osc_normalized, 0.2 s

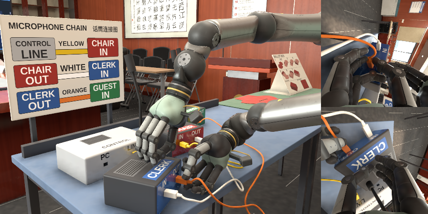R 814 -39 876, 46 19 -87, 78 37 49, 3, tips 0 -10 144, 23 10 147, 0 10 147, -23 10 147. L 739 -5 830, 85 43 -31, 28 14 95, 8, tips 0 3 142, 23 -23 147, 0 -23 148, -23 19 112. Base. Camera 977 561 1135, -28 -93 -22, -96 29 0

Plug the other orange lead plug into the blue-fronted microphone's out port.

[0.000, 0.000, 0.000, 0.000, 0.000, 0.000, 0.71, 0.000, 0.000, 0.000, 0.000, 0.000, 0.000, 0.000, 0.000, 0.000, 0.000, 0.000, 0.000, -0.005, 0.012, 0.003, 0.000, 0.000, 0.000, 1.00, 0.000, 0.011, 0.009, 0.000, 0.000, 0.000, 0.000, 0.000, 0.000, 0.000, 0.000, 0.000, 0.001, 0.000, -0.001]
